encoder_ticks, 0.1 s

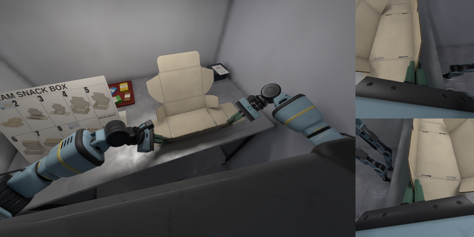R joints 52 54 -28 81 106 -90 -106, 463 -344 51, -10 72 -68, 92 32 21, 3. L joints 69 36 -70 111 70 -50 -37, 424 -2 51, 8 -73 -68, -97 9 -21, 4. Torso joints 440. Base. Head -11 53. Camera 168 -14 544, 59 -12 -80, -19 -98 0
2635,2665,1726,2969,3249,1029,842,3,2834,2457,1253,3316,2848,1481,1621,4,440,0,0,2048,1923,2649

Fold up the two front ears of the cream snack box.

2650,2676,1699,2997,3213,1056,1107,1,2828,2428,1278,3314,2802,1401,1894,0,440,0,0,2048,1923,2649
